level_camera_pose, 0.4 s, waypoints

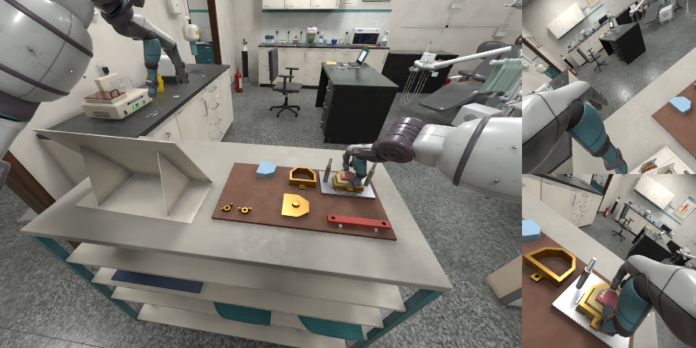R 313 452 544, -3 100 4, 3 -4 100, 21, tips 24 30 134, 26 87 135, 9 56 79. L -268 160 617, 0 100 0, -29 0 -96, 119, tips 21 14 152, 30 -130 154, 6 -130 154. Camera 508, 0 63 78, 100 0 0
R578613386497600504503496600021t500500500i500500500m500500500 L433540404500600500471500404119t500500500i500500500m500500500

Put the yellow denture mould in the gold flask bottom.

R578615386497600504501496600005t502522490i503480491
